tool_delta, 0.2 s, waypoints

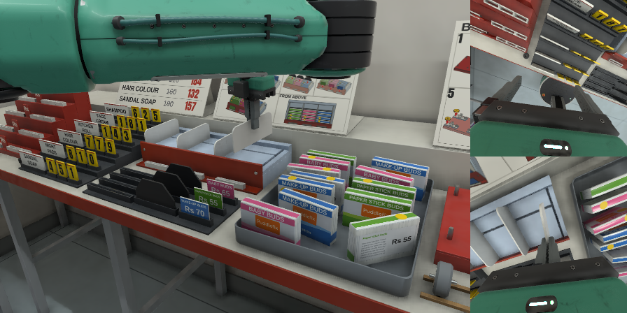R 32 254 840, 3 100 5, 73 2 -68, 3. L -584 124 995, 0 100 0, 95 0 -33, 110. Base. Camera 1226, -2 38 93, 100 5 0

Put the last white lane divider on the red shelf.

R528521501501502484497 L500500500 B500500500
